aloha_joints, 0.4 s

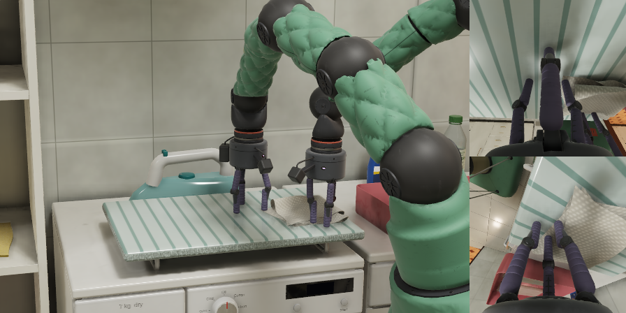R joints -33 46 21 79 -23 48 79, 494 135 77, 0 1 -100, 48 88 1, 26. L joints 6 40 17 69 -25 54 42, 632 257 75, 0 0 -100, 54 -84 0, 61. Torso joints 246. Camera -949 758 592, 93 -28 -24, -28 -96 1
[0.107, 0.705, 0.292, 1.202, -0.436, 0.946, 0.725, 0.60, -0.578, 0.797, 0.359, 1.380, -0.396, 0.832, 1.378, 0.25, 0.246]

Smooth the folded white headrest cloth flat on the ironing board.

[0.089, 0.626, 0.309, 1.287, -0.443, 0.929, 0.574, 0.60, -0.577, 0.802, 0.360, 1.380, -0.393, 0.835, 1.376, 0.25, 0.246]
